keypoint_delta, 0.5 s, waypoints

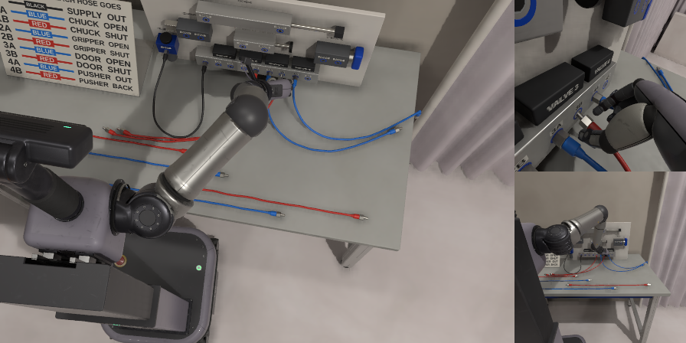R 41 1423 722, 1 81 58, 100 1 -4, 13, tips 13 21 105, 13 58 105, 5 36 62, -8 34 55. Base. Camera 2281, -2 95 30, 100 2 0

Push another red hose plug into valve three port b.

R488513486515484523523484515t500499500i500500501m500500501r500500500 B500500500
